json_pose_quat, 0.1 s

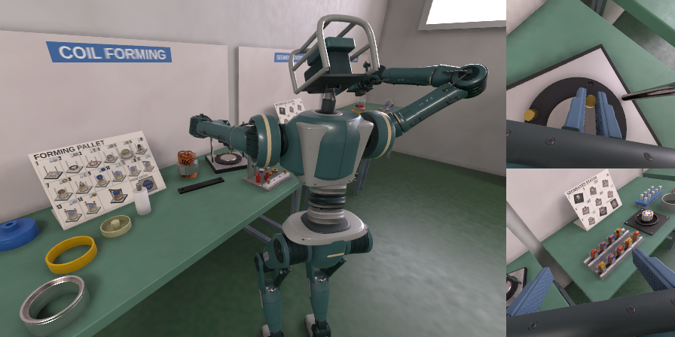R 403 -321 444, 89 0 -47, 1 -100 0, 110. L 669 236 89, 51 -27 -82, -47 -88 0, 14. Base. Camera -675 419 599, 88 -21 -43, -23 -97 2
{"right": {"position": [0.403, -0.321, 0.444], "rotation": [0.001, -0.856, -0.003, -0.517], "gripper": 0.110}, "left": {"position": [0.669, 0.236, 0.089], "rotation": [0.075, 0.925, -0.230, 0.293], "gripper": 0.014}, "base": [0.000, 0.000, 0.000]}

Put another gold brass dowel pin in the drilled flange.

{"left": {"position": [0.673, 0.234, 0.088], "gripper": 0.000}}
